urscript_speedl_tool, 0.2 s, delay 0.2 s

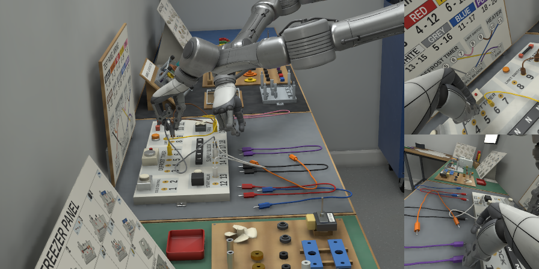R 74 667 1826, 31 94 -13, -38 0 -93, 13, tips 16 30 122, 18 71 124, 7 47 80, -11 43 71. L -117 612 1762, 6 100 4, 98 -5 -22, 0, tips 17 -40 134, 17 -62 136, 7 -49 68, -11 -46 60. Base. Camera 734, -2 34 94, 100 5 0

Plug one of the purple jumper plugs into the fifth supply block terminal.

speedl(in_tool([-0.006, 0.028, 0.028, 0.21, -0.15, -0.75]), a=5) # right
rq_move(224) # right
set_thumb([0.000, 0.000, 0.000]) # right
set_index([0.000, 0.000, 0.000]) # right
set_middle([0.000, 0.000, 0.000]) # right
set_ring([0.000, 0.000, 0.000]) # right
speedl(in_tool([-0.020, -0.016, 0.073, 0.01, -0.03, 0.02]), a=5) # left
rq_move(255) # left
set_thumb([0.000, 0.000, 0.000]) # left
set_index([0.000, 0.000, 0.000]) # left
set_middle([0.000, 0.000, 0.000]) # left
set_ring([0.000, 0.000, 0.000]) # left
set_base([0.000, 0.000, 0.00])
